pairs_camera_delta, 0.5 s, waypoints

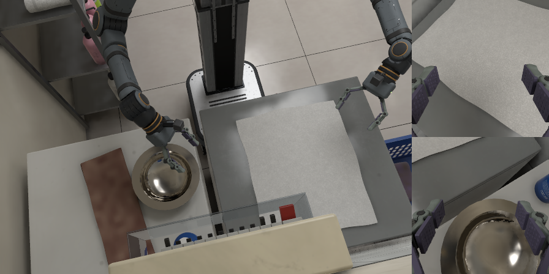R -54 59 1093, 61 62 49, -40 77 -49, 89. L 450 -57 1101, -49 80 34, -70 -60 39, 100. Camera 1196, -6 -35 -94

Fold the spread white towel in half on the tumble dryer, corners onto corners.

R: position x=+96 y=-66 z=+64 rotation rx=+5.1 ry=-4.8 rz=-17.9 grip=-17 | L: position x=-7 y=-42 z=+63 rotation rx=+7.2 ry=+7.5 rz=+14.6 grip=-28
